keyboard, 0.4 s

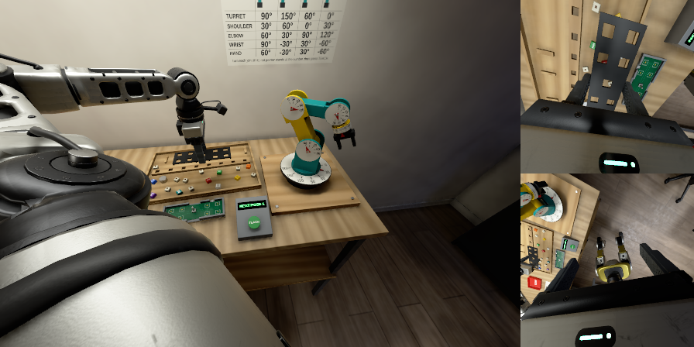R 284 -53 145, 0 100 0, 71 0 -71, 110. L -188 336 455, -1 100 1, 19 1 -98, 57. Base. Head 45 43. Camera 483, 0 68 73, 100 0 0

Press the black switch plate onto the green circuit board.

L> a18 f6 s98 x9
